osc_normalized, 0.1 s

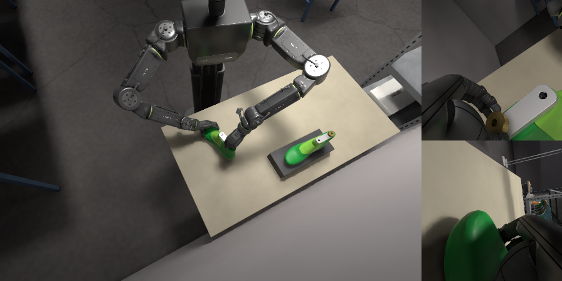R 356 -67 31, 44 37 -82, -56 83 7, 81, tips 12 -9 103, 17 89 104, 3 87 105, -11 82 102, -23 82 89. L 481 8 159, 0 0 -100, -50 86 0, 24, tips 12 -21 105, 20 -57 106, 6 -58 107, -8 -34 55, -18 -33 50. Base. Camera 810 -183 1099, -35 10 -93, 18 98 3

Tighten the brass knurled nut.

[0.000, 0.000, 0.000, 0.000, 0.000, 0.000, -0.73, 0.000, 0.000, 0.000, 0.000, 0.000, 0.000, 0.000, 0.000, 0.000, 0.000, 0.000, 0.000, 0.000, 0.000, 0.000, 0.000, 0.000, 0.000, 0.000, 0.000, 0.000, 0.77, 0.003, -0.022, -0.013, -0.002, -0.011, -0.004, -0.002, -0.004, -0.011, 0.000, 0.000, 0.000, 0.000, 0.000, 0.000, 0.000, 0.000, 0.000]
